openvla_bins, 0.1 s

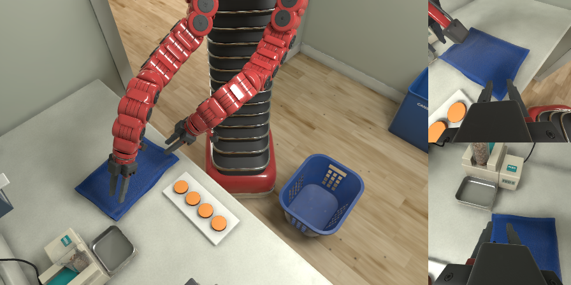R -302 164 946, -28 86 43, -81 -45 37, 30. L -158 14 1047, -64 44 62, 0 -82 58, 31. Camera 1846, -5 -58 -81

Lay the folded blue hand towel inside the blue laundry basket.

124 129 128 129 124 124 104 125 128 129 128 123 121 98
